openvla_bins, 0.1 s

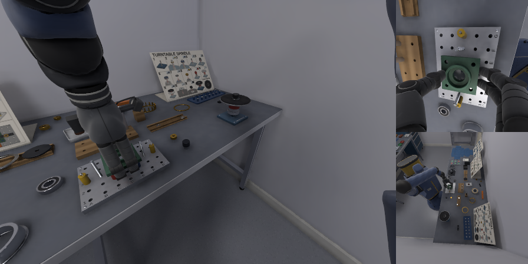R -212 67 361, -13 71 70, 62 61 -50, 68, tips 0 -46 176, 15 44 178, -15 45 178. Base. Head -3 34. Camera 316, 0 -83 -56

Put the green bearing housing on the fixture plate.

128 129 128 128 128 128 90 128 128 128 128 128 128 128 128 128 128 128 128 128 128
